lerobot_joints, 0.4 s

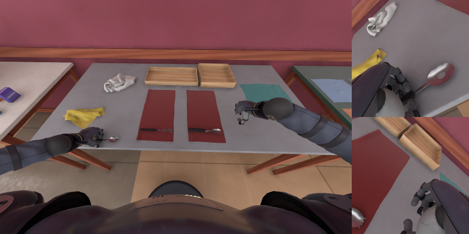R joints 28 73 -39 128 43 -68 54, 464 -310 103, 0 0 -100, 100 -3 0, 15, tips 17 26 107, 17 68 108, 6 44 74, -10 40 66, -22 39 60. L joints 44 92 -86 122 20 -32 73, 387 403 -4, 0 0 -100, -100 -1 0, 5, tips 17 -32 107, 18 -61 108, 6 -43 74, -10 -41 66, -22 -39 59. Torso joints 683. Base. Head 0 54. Camera 123 0 585, 58 0 -81, 0 -100 0
{"right_j1.pos": 28.1, "right_j2.pos": 72.9, "right_j3.pos": -39.0, "right_j4.pos": 128.1, "right_j5.pos": 42.7, "right_j6.pos": -68.3, "right_j7.pos": 54.3, "right_grip.pos": 16, "right_thumb_x.pos": 17.2, "right_thumb_y.pos": 25.8, "right_thumb_z.pos": 106.8, "right_index_x.pos": 17.2, "right_index_y.pos": 68.0, "right_index_z.pos": 107.5, "right_middle_x.pos": 6.3, "right_middle_y.pos": 43.7, "right_middle_z.pos": 74.1, "right_ring_x.pos": -10.1, "right_ring_y.pos": 40.0, "right_ring_z.pos": 66.0, "right_little_x.pos": -21.6, "right_little_y.pos": 39.3, "right_little_z.pos": 59.6, "left_j1.pos": 43.8, "left_j2.pos": 92.0, "left_j3.pos": -86.1, "left_j4.pos": 122.1, "left_j5.pos": 20.3, "left_j6.pos": -32.1, "left_j7.pos": 73.4, "left_grip.pos": 6, "left_thumb_x.pos": 17.5, "left_thumb_y.pos": -31.7, "left_thumb_z.pos": 106.8, "left_index_x.pos": 18.1, "left_index_y.pos": -60.9, "left_index_z.pos": 107.9, "left_middle_x.pos": 6.2, "left_middle_y.pos": -43.4, "left_middle_z.pos": 73.7, "left_ring_x.pos": -10.2, "left_ring_y.pos": -40.5, "left_ring_z.pos": 66.0, "left_little_x.pos": -21.6, "left_little_y.pos": -39.2, "left_little_z.pos": 59.4, "t1.pos": 683.3, "forward.pos": 0.0, "left.pos": 0.0, "turn_left.pos": 0.0, "pan.pos": 0.0, "tilt.pos": 54.4}

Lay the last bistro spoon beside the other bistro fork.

{"right_j1.pos": 28.1, "right_j2.pos": 72.8, "right_j3.pos": -39.0, "right_j4.pos": 128.1, "right_j5.pos": 42.7, "right_j6.pos": -68.4, "right_j7.pos": 54.3, "right_grip.pos": 16, "right_thumb_x.pos": 17.1, "right_thumb_y.pos": 25.2, "right_thumb_z.pos": 106.6, "right_index_x.pos": 17.7, "right_index_y.pos": 67.5, "right_index_z.pos": 107.5, "right_middle_x.pos": 6.3, "right_middle_y.pos": 43.9, "right_middle_z.pos": 74.1, "right_ring_x.pos": -10.2, "right_ring_y.pos": 40.0, "right_ring_z.pos": 66.1, "right_little_x.pos": -21.0, "right_little_y.pos": 39.5, "right_little_z.pos": 59.0, "left_j1.pos": 43.7, "left_j2.pos": 91.9, "left_j3.pos": -86.2, "left_j4.pos": 122.0, "left_j5.pos": 20.2, "left_j6.pos": -32.1, "left_j7.pos": 73.5, "left_grip.pos": 2, "left_thumb_x.pos": 17.4, "left_thumb_y.pos": -34.5, "left_thumb_z.pos": 104.7, "left_index_x.pos": 18.2, "left_index_y.pos": -56.6, "left_index_z.pos": 105.9, "left_middle_x.pos": 6.3, "left_middle_y.pos": -43.4, "left_middle_z.pos": 72.7, "left_ring_x.pos": -10.2, "left_ring_y.pos": -40.5, "left_ring_z.pos": 64.0, "left_little_x.pos": -20.6, "left_little_y.pos": -39.2, "left_little_z.pos": 58.4, "t1.pos": 683.2, "forward.pos": 0.0, "left.pos": 0.0, "turn_left.pos": 0.0, "pan.pos": -0.1, "tilt.pos": 54.4}
